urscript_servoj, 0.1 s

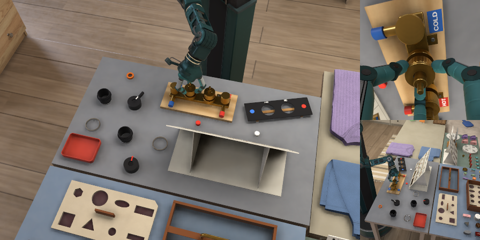R joints -65 -12 109 -37 -82 -111, 247 202 78, 0 0 -100, -100 6 0, 38, tips 0 -28 152, 24 14 151, -23 13 152. Torso joints 838. Base. Camera 807 928 1321, -30 -43 -85, -79 61 -3
servoj([-1.1347, -0.2133, 1.9059, -0.6497, -1.4255, -1.9350])
rq_move(189)
set_thumb([0.000, -0.028, 0.152])
set_index([0.024, 0.014, 0.151])
set_middle([-0.023, 0.013, 0.152])
set_torso([0.838])
set_base([0.000, 0.000, 0.0000])

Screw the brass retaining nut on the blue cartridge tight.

servoj([-1.1540, -0.1630, 1.8609, -0.6952, -1.5943, -1.7460])
rq_move(214)
set_thumb([0.000, -0.014, 0.147])
set_index([0.010, 0.005, 0.145])
set_middle([-0.009, 0.005, 0.145])
set_base([0.000, 0.000, -0.0003])
